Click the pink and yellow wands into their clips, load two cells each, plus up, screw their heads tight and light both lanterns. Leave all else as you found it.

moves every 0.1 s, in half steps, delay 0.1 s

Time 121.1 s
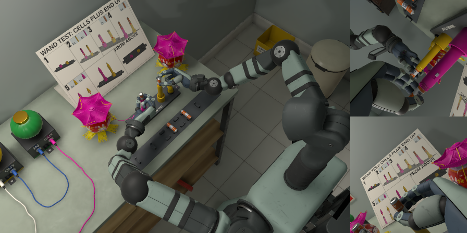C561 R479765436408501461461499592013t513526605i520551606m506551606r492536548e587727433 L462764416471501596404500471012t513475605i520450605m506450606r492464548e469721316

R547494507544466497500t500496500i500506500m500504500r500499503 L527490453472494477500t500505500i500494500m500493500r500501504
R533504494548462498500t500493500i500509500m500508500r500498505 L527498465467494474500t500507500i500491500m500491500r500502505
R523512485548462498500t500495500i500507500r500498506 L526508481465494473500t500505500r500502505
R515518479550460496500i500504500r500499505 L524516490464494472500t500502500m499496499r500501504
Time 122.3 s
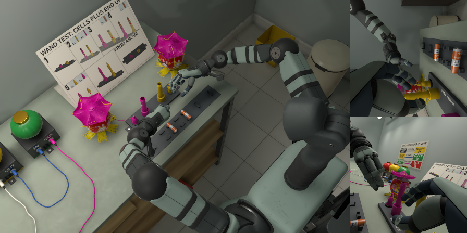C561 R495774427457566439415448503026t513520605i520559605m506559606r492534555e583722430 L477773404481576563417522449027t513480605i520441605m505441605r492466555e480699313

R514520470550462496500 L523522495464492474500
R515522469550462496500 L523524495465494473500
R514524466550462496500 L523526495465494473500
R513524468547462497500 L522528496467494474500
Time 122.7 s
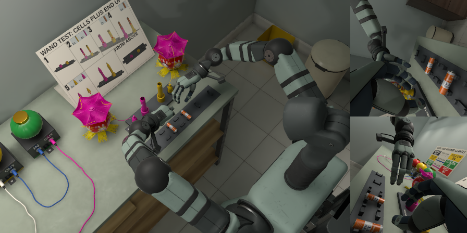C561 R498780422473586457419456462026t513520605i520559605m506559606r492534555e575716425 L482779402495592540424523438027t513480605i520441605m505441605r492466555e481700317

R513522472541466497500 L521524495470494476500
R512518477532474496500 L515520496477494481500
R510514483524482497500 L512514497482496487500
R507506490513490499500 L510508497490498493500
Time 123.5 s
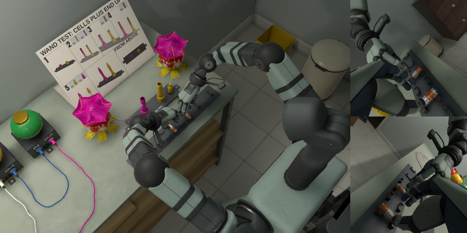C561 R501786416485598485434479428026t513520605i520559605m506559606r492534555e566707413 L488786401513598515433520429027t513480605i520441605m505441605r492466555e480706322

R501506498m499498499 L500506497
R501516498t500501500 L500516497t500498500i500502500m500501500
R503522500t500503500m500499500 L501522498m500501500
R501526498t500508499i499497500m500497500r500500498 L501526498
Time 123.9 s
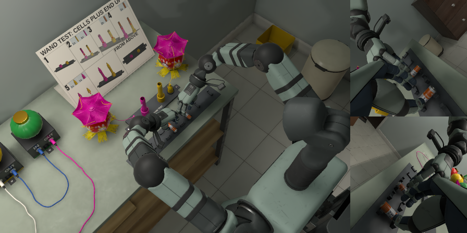C561 R501789416485598485434479428024t513521604i520558605m505557605r492534555e565709413 L487788401513598515433520429024t513479605i520443605m505442606r492466555e479707322

R501524498t500501500i500499500m501500500r500501500 L501522498
R500518497t500498500r500500501 L503518500
R502512497r500500501 L503512500
R502506497t500500501i500499500m500499500 L503508500t499498500i500502500m500503500
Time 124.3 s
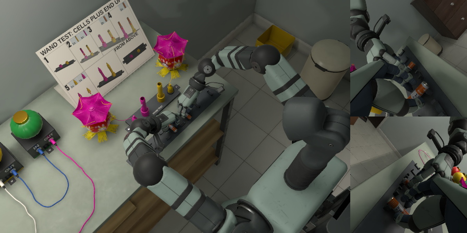C561 R501793416485598485434479428021t513523604i520557605m506557605r492534555e564712414 L487793401513598515433520429023t513478605i520443605m506443606r492466555e478710324

R501504498t500504500i500495500m500496500 L501504498t499495500i500506500m500506500
Rt500505500 L501502498
R501500498t500506500i500495500m500496501 Lt500495500i500506500m500506500
Ri500495500m500496500 Lt500495500i500505500m500505500
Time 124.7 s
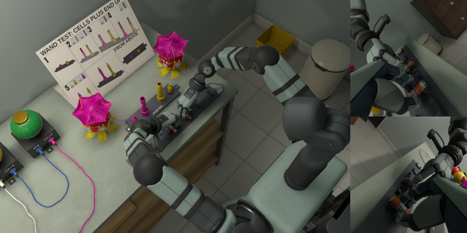C561 R501794416485598485434479428015t513526604i520553605m506554605r492534555e563712414 L487794401513598515433520429014t512474605i520448606m506448606r492466555e478711324

Rt500504500i500495500m500495500 Lt500498499i499502499m500502499
Rt500502499i499499499m500499499 Lt501495498i499503498m500503498
R502496497t500508498i499497499m499498499r500500499 L501496498501498498500t501490497i498505498m499505497r500500498
R502484497504500505500t501512496i499496498m499497498r500500497 L500480497501488491500
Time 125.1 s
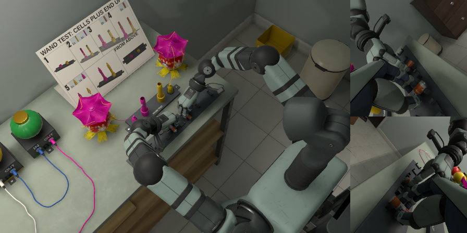C561 R501794416485598485434479428011t513527605i520551605m506551605r492534555e564712414 L487794401513598515433520429011t513473604i520449605m506449605r492466555e478711324

R501466498507496510500t501510497 L497458498501476481500i499505499r500500497e483494466
R497448500513494517500i499495498m500495498 L492442501503464472500t501492497m500504498e478494452
R492438504518490523500r500500498 L484438506503454465500t501493498r500500498e476498448
R486438510522488528500t501508498i499495499m500496499r500500498 L477442511502448462500i500504499m500503499r500500498e477502449
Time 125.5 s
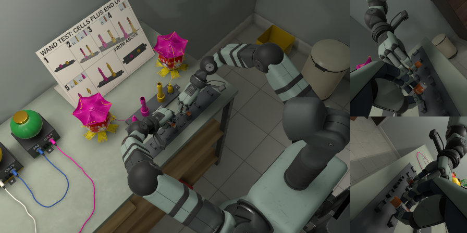C561 R500786417476597491438478425010t513529604i520551605m505551605r492534553e565707412 L486785402524595520452530417010t513472604i520450605m505450605r492466552e475709318

R481442513523488529500r500500498 L473446513504448461500t500493498r500500498
R477444515522488531500t501508498r500500498 L473450513504448461500r500500498
R476446517522488531500r500500498 L473454513504448464500r500499498
R474448519524488532500r500501498 L473454513504448464500
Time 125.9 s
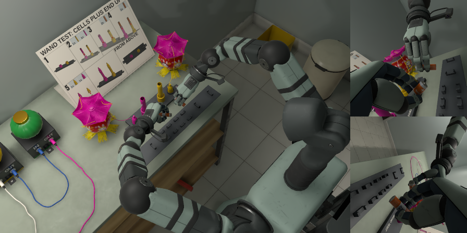C561 R495774420456590504450479416010t513528605i520551606m505551605r492534550e567700408 L481773405540585535497539408010t512473604i520450606m505450605r492466550e471709307

R474450519524488532500 L475454514504448461500
R473458520523488529500 L472460515504448461500
R469464522523488529500m500497499r500501499 L471466516502448462500r500499499
R466472523522488531500 L470472518502448462500
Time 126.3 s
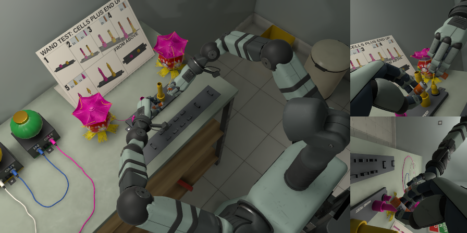C561 R488764425437576514461485409010t513528605i520551606m505551605r492535549e568698407 L475764409545571554542536417010t512473604i520450606m505450605r492465549e470708301

R465480524524488532500 L469476519504448461500
R463486528524488532500 L466482523504448461500
R464492526522488528500 L466488523502448462500
R472500522518490523500 L469494522503450465500
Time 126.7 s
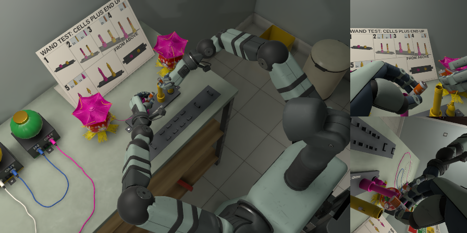C561 R479759431420557520472494404010t513528605i520551606m506551605r492536548e567703411 L467759414540557572578520441010t512473604i520450606m505450605r492464548e471707301

R483506517513494517500 L473500520502456470500
R489508512507496510500 L481506516502468477500
R493508507504498508500 L489508512502478484500
L495506504
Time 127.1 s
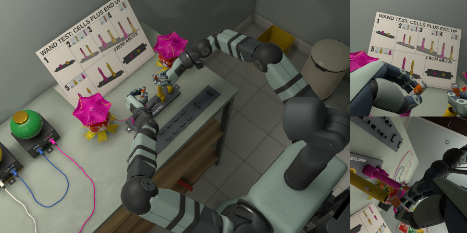C561 R475760435414547520477500403010t513528605i520551606m506551605r492536548e565710414 L461759419529548583594503466010t512473604i520450606m505450605r492464548e473706306

R501502498502500501500 L500502500
hold
R502498497
hold
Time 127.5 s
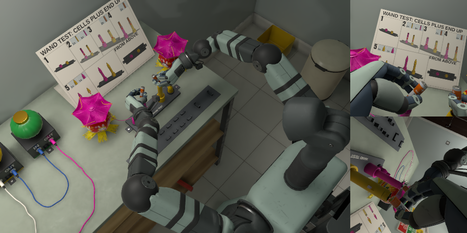C561 R475761435413545520477500403010t513528605i520551606m506551605r492536548e565711415 L461760419527548584595501468010t512473604i520450606m505450605r492464548e473707308

hold
R504500498498500499500 L503500500498498499500
R504502498497502498500 L503502500496496495500
R503502500495502497500 L503502502496496495500
R503502500 L503504502
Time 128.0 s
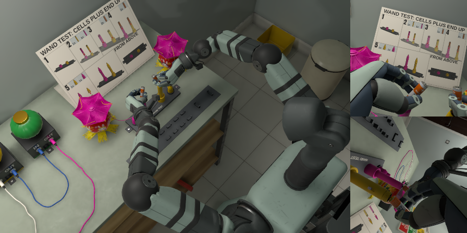C561 R475761435414547520476499403010t513528605i520551606m506551605r492536548e565712415 L461761419527549583595499470010t512473604i520450606m505450605r492464548e473706309

R500504500499502502500 L503504502501500498500
R500502500501502506500 L503502500504500498500
R502502497502500511500 L501502498510500497500
R505502496504500518500 L501502496518500496500
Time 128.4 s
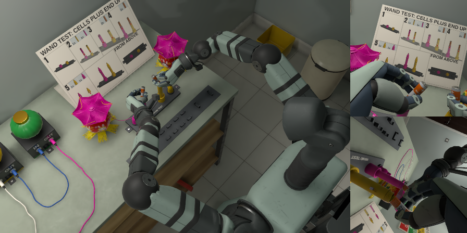C561 R474762435413545521476498403010t513528605i520551606m506551605r492536548e565712415 L461762420527547584595498470010t512473604i520450606m505450605r492464548e473707309

R507504497507500525500e512514518 L500504493526500491500
R510506497507500532500 L499504492531500491500
R511506495507500535500e521528530 L499506492534500490500
R511508495509500536500e521536532 L499506492535500488500
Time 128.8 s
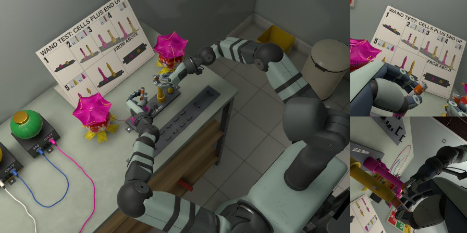C561 R476763435406527522476497403010t513528605i520551606m506551606r492536548e567714418 L461762419530528591595498470010t512473604i520450606m505450605r492464548e469714307

R510508497508500533500e519542531 L500508490533500489500
R510508497508500530500e518548530 L500510490529500491500
R510508497505500523500e513544524 L499510492525500493500t502494499
R510508497504500515500e509536519 L500508493516500494500
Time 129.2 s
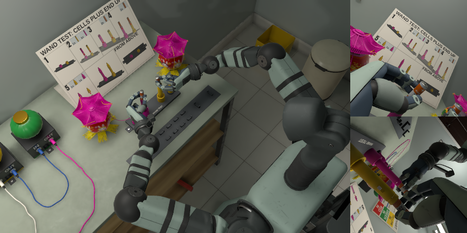C561 R477764435403503524476498403010t513528605i520551606m506551606r492536548e572721424 L461764418531505595595497469010t512473604i520450606m505450605r492464548e465725306

R505506496e508524513 L501504496
R502504497500500500500e505512506 L502504497499500502500
R502502497500500497500e504508505
Re500506503 L503500500
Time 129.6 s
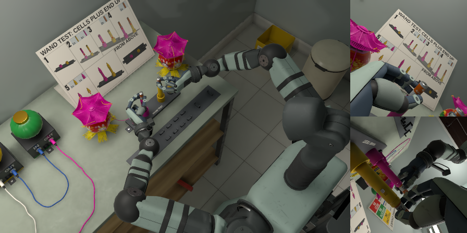C561 R478765435403499524476498403010t513528605i520551606m506551606r492536548e574725427 L460765417531501595595498469010t513473605i520450606m505450605r492464548e464729307

hold
hold
R501498498
Rt501504499i500498499m500498499 Lt500496499i499502499m500501499
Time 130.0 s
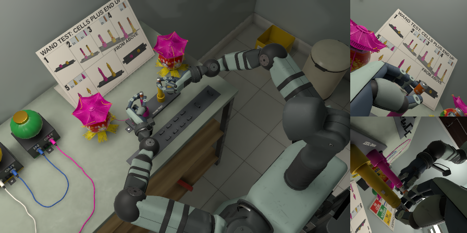C561 R478766435403500524476498403010t513528605i520551606m506551606r492536548e574725427 L460765417531502595595498469010t513473605i520450606m505450605r492464548e464729307

R501496498t501500500i500499500m500499500 L503496500t500499500i500501500m500501500
Rt500499500i500501500m500501500 Lt500501500i500499500m500499500
R502494497 L502494497m500499500
R511490495493504495500t500499500i500501500m500502500 L498492489495502504500t500501500i500499500m500499500
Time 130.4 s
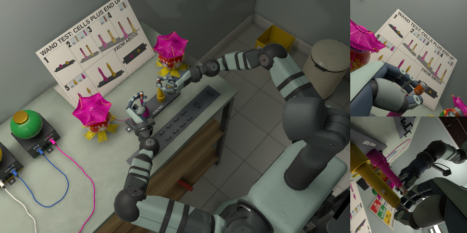C561 R478765435403500524476498403012t513527605i520552606m506552606r492536548e574725427 L461765417531502595595497469012t512474605i520449606m505449606r492464548e464729307

R526486491485512490500t500499500i500502500m500502500 L493486475486506510500t500501500i500498500m500498500
R536484491476520483500t500498500i500503500m500503500 L490482466477512518500t500503500i500497500m500497500
R536486494466528476500t500494500i500506500m500506500r500499502 L491484464470516525500t500506500i500493500m500494500r500501503
R530490502459532471500t500491500i500508500m500508500r500499504 L489492470463518530500t501508500i500491500m500492500r500501504
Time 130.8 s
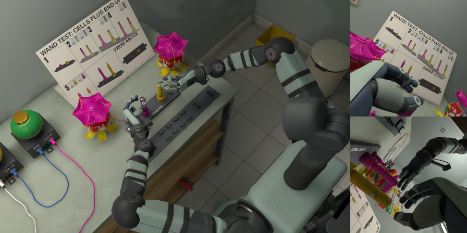C561 R483763434406513533466488407016t513525605i520554606m506555606r492536548e578716426 L459763412536516592593502463017t512476605i520447606m505446606r492464548e464723301

R523498506458534470500i500507500r500499505 L492498477462518532500i500492500m500492500r500501505
R516502509458536470500r500499505 L493500483461518531500r500501505
R513502509459534471500 L495502487462516529500e522456504
R511502513458534470500r500500503 L497502488462518532500
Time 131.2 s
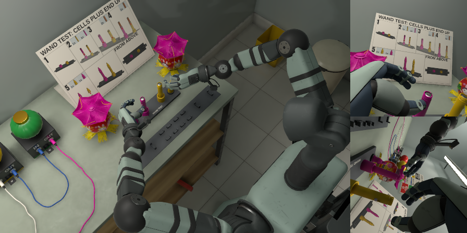C561 R487764436423544546440471425032t513517605i520561606m506562606r492534553e584703421 L457763407539548578586511450032t513483605i520438606m505438606r492466554e468711297

R510504514458536470500 L497504488462518532500r500500501
R508506513459536471500r500500501 L497504490462518529500
R507508515458534470500 L497508493462518529500
R503510517458534470500 L497510498462518532500
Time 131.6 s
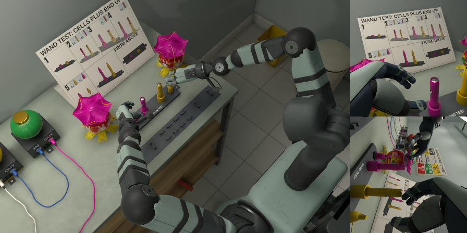C561 R489767438447572544418468453032t513517605i520562606m506562606r492534555e585694415 L455766404534576556576513436033t513483605i520438606m505438606r492466555e474702300

R500514517458536470500 L496512502462516532500
R494518515457536471500 L497518505463516530500
R490524515458536473500 L496524509463518530500
R485528514459534471500 L494530515462518529500
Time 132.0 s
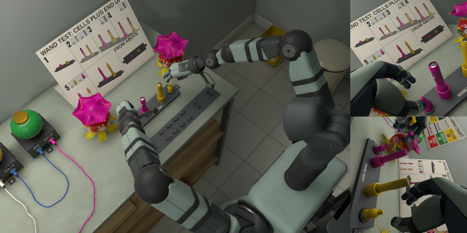C561 R489771442474593527404477485032t513517605i520562606m506562606r492534555e581693411 L454770404519594529565510424033t513483605i520438606m505438606r492466555e482695310

R480530515463532473500 L492532521465516529500
R479530512467526477500 L495530521471514523500
R484524508476520483500 L497524515477510518500
R492514504485514490500 L499514509486506512500
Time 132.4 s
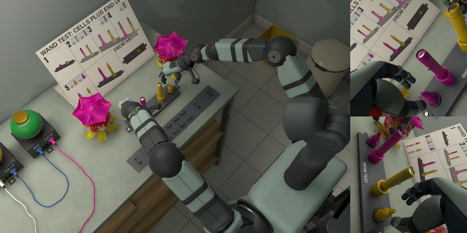C561 R486778444496600505401495510032t513517605i520562606m506562606r492534555e572700412 L452777408503600505554502416033t513483605i520438606m505438606r492466555e490697325

hold
L501498498499500502500
R501498496500500500500
hold
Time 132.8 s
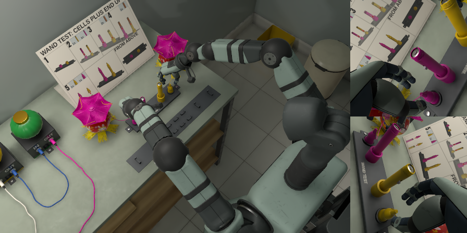C561 R485779445499600500401499515032t513517605i520562606m506562606r492534555e569702412 L451778409499600500553501415033t513483605i520438606m505438606r492466555e492698329

L501500498
R503506500m500499500 L501506498i500501500m500501500
R501516498 L502516497
R501526498t500501500i500499500 L502528497t500499500m500502500
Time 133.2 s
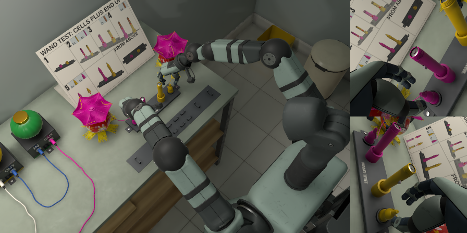C561 R485780445499600500401499515032t513517605i520562606m506562606r492534555e569703412 L451779409499600500553501415032t513483605i520438606m505438606r492466555e492698329

R500534500500498500500 L501536498m500501500
R500534500 L501534498
R501530498 L501530498
R502520497 L501520498
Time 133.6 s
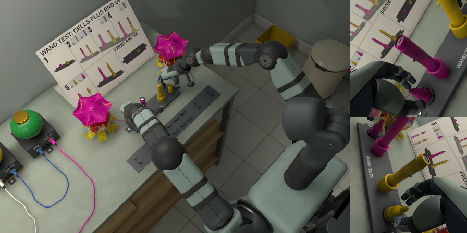C561 R485787445499600500401499514031t513518605i520561606m506561606r492534555e567707414 L451786409499600500553500415031t513482605i520439606m505439606r492466555e490701331

R502514497 L502514497
R501508498t500505500i500495500m500496500 L501508498t500496500i500505500m500504500
Rt500508500i500493500m500492500 L501504498t500492500i500508500m500508500
Rt500506500m500494500 Lt499494500i500506500m500510500
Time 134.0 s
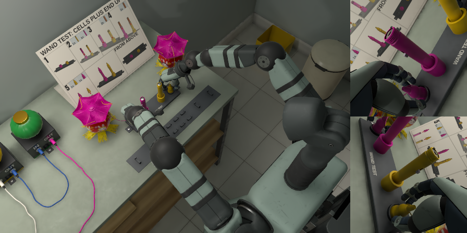C561 R485790445499600500401499514027t513520605i520559606m506559606r492534555e567708414 L451789409499600500553501415027t513481605i520441606m505441606r492466555e490703332

R503500500t500506500i500493500m500494500 Lt499494500i500507500m500506500
Rt500503499i500498499m500498499 Lt500494500i500505500m500505500
R501500498t500508498i499496499m499496499r500500499 Lt500494499i499504499m500503499
Rt500513496i499494498m499494497r500500497 Lt501489497i499506498m500506498r500500498
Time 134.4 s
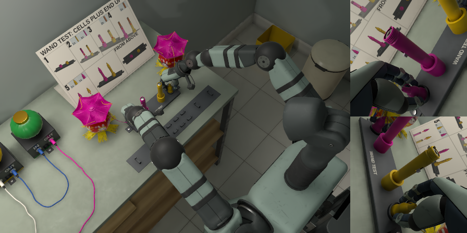C561 R485790445499600500401499514017t513523605i520553606m506553606r492534555e567709414 L451789409499600500553501415016t512476605i521447606m505448606r492466555e490704332

Lt501485495i498509497m500508496
Rt501513497m500494498 Lm500508497r500500497
Ri499494498r500500498 Lt501485496
Rt501513496r500500498 Lr500500498
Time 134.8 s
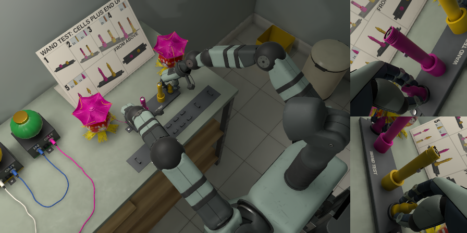C561 R485790445499600500401499514015t513524605i520551605m505552605r492534553e566709414 L451789409499600500553501415014t512475605i520448606m506449606r492466553e490704332

Rt501514496r500500498 Lr500500498
R501492498t501512497i499495499r500500498 L501492498t501487496i499507498m499507497r500500498
R501474498500496503500t501511497i499496499m500495498r500500498 L501476498502500501500m499506497r500500498
R501454498499492504500r500500498 L501456498503496502500t501488497r500500498
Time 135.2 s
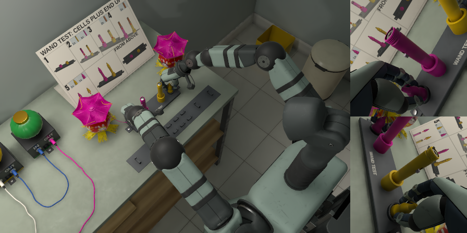C561 R485790445499600500401499514015t513524605i520551605m505552605r492534550e567708414 L451788409499600500553501415014t512475605i520448606m505449606r492466550e490703332

R502432497498486506500t501510498r500501498 L504436498505492503500t501489497i499506498m500506498r500499498
R502420497500480507500m500496499 L507424497505490506500
R501414496499474512500t501509498 L507416500509488509500t501489497m500505498
R499416492498470513500r500501500 L510416503510486510500r500499499
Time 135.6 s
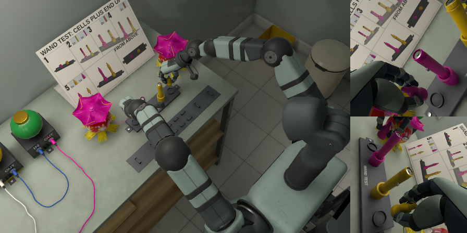C561 R485775445494600499400494502015t513524605i520552605m506553606r492535548e571704414 L451775409495600504558506419014t512475605i521449606m505449606r492465548e493696329

R497422490498470513500 L514420505510484510500r500499500
R493436485499470512500 L522432511510482510500t501490498
R485460477498470513500 L534456522510482510500
R478482469498470513500 L541480529511482508500
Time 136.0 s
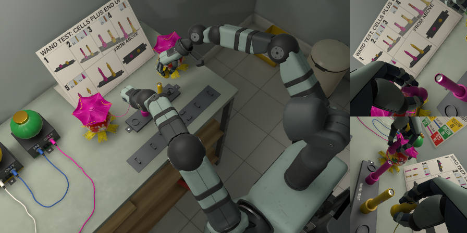C561 R483760442485599496403485480015t513524605i520552605m506553606r492536548e575702416 L455759411487599511566517427014t512476605i521449606m505449606r492464548e501688326

R476500468499472512500 L541500529510486507500
R479506470499478509500 L532506521507488507500
R488510479498486506500 L519510508504492505500
R495508489499492504500 L509508501503496502500
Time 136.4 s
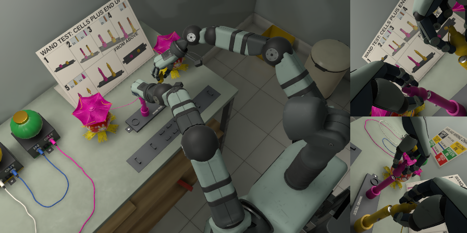C561 R478760436479597492410477463015t513524605i520552605m506553606r492536548e572708418 L462759417481597515572525435014t512476605i521449606m505449606r492464548e510688332

R499504494 L503504500
L500502497
hold
hold
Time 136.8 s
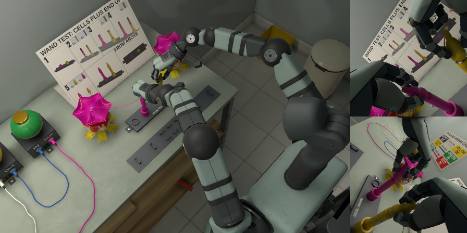C561 R478761436478597491411476461015t513524605i520552605m506553606r492536548e572710419 L463760417480597516573526436014t512476605i521449606m505449606r492464548e510689333

hold
hold
hold
L501498496
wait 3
R503500495500500503500 L500498500
R505502493499500504500 L500498500498500499500
R505504496499500504500 L501502498
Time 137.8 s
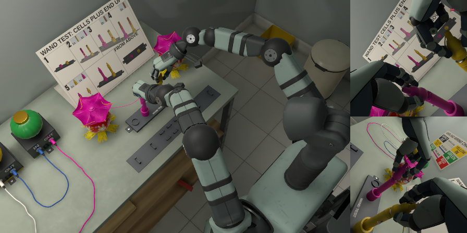C561 R478761436477597491411476461015t513524605i520552605m506553606r492536548e572709419 L462760417480597516573526436014t512476605i521449606m505449606r492464548e510689333

R502508497 L501506498498500499500
R502508497 L501508498
R501506496 L500506497
R500502497501500498500 L500502497498500499500
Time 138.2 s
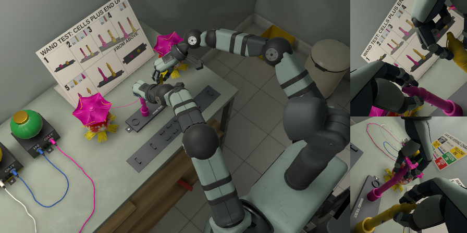C561 R478763435475596491412474461015t513524605i520552605m506553606r492536548e573710420 L462761417481597515573524436014t512476605i521449606m505449606r492464548e510689333

R496500495503500495500 L498500499496500495500
R495498494505500489500 L496500502494500491500
R493498493507500483500 L492500504489500487500
R491500491510500480500 L492500504487500483500
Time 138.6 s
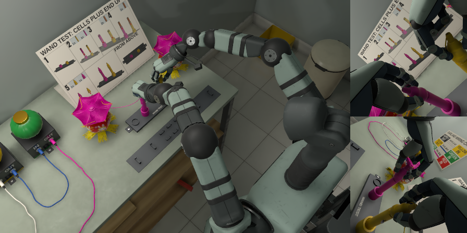C561 R478763435479597493411478460015t513524605i520552605m506553606r492536548e571710418 L462762417484598513574520435014t512476605i521449606m505449606r492464548e509690334

R493500493510500480500 L493498503486500482500
R496500495508500481500 L497498500486500485500
R498500496508500486500 L498500499490500490500
R500502497504500491500 L498502499495500494500
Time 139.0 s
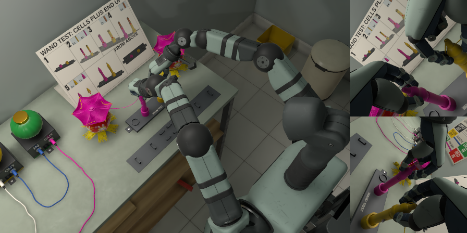C561 R476764435493600499409493459015t513524605i520552605m506553606r492536548e565710414 L461762418496600502575504434014t512476605i521449606m505449606r492464548e507694336

L501502498498500496500
L501500498r500500501
Li499505499
hold
Lt501491497
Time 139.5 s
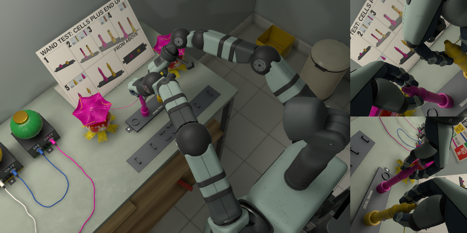C561 R476764435497600501409498459015t513524605i520551605m506553606r492536548e563711412 L461763418500600500575500434014t512475605i521449606m505449606r492464549e506695337

Lt501491498
Lt501492498m500504499r500501501
Lt501491498
R502500497500502500500 Lt501490497m500505498
R501500496500512500500 L502498497500512500500
R500500497500524500500 L502498497500526500500t501491498
R501500496500544500500t500509498r500500501 L502498497500544500500t501490498
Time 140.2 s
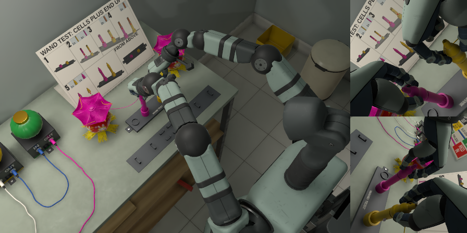C561 R476764434498600500406498465015t513524605i520551605m506552606r492536548e563709412 L461763418499600499571500430014t512475605i521449606m505449606r492465550e506695337

R501500496501562498500 L501498498500562500500
R500500497501578498500e505452459 L502500497500578500500
R500500497502590501500 L501500496500590500500t501492498m500504498
R500500497502592501500 L501500496501592498500
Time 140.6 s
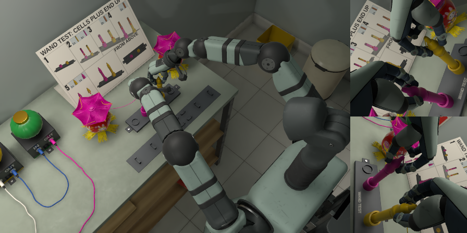C561 R476764434498600501401498512015t512524605i520551605m506552606r492536549e565699405 L461763418498600499531500405014t512475605i521449606m505448606r492465550e498695332

R501500498501592498500 L502500497500592497500t501493498
R500500497501582498500 L502500497500582500500r500500501
R500500497500570500500i500497499 L502500497500570500500t501492498m500505498
R501498498500546500500t501507498i500499500m500498499r500499501 L501498496500546500500t501494499i499503499m500503499
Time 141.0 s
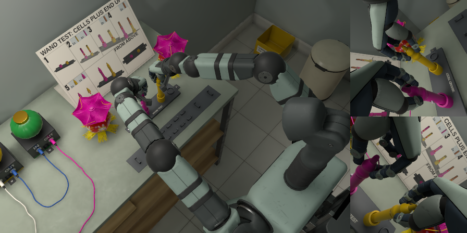C561 R476764434500600502427499568015t512524605i520551605m506552606r492536549e560695393 L461763419498600499468499405014t512475605i521448606m506448606r492465550e487706332

R501500498500524500500t501505499r500499504 L501498496500524500500t501495499i499502499m500502499r500501503
R503498500499508502500t501500499i500504500m500503499r500499505 Lt501501499i499498499m500498499r500501504
R503498500497496500500t501495500i500508500m500507500r500500505 L502498497501494498500t500505499i500494499m500494499r500501504
R503502500497468500500t501493499i500511499m499510499r500499503 L503500500502464497500t500509499i500491499m499491499
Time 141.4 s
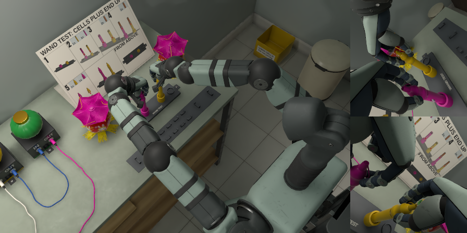C561 R476764434499600501439499579018t512523605i520553605m506554605r492534553e556697389 L461763418498600500453499412016t512475605i521446606m506446606r492466554e484714334

R503504500500434500500t500493499i500508500m499507500 L503504500501432498500t500508500i499491499m499491499
R504506501500408500500t500497500i500503500m500503500 L506506499500406500500t500504500i499495500m500495500
R504508501499394502500 L506506499499392502500i499500500m500499500e555436495
R503510500499386502500t500501500 L503508500499386502500
